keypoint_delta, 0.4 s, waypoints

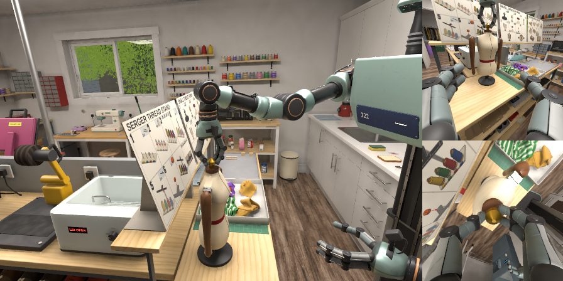R -11 298 729, 3 100 1, 85 -3 52, 21, tips 0 -20 145, 12 18 146, -12 19 146. L 294 420 485, -72 0 69, 69 0 72, 99, tips 0 59 146, 12 -58 147, -12 -58 147. Base. Camera 692, -1 29 96, 100 4 0

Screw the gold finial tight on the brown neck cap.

R500500501496500489504500507t500495500i500505500m500505500 L500500500t500500500i500500500m500501500 B500500500
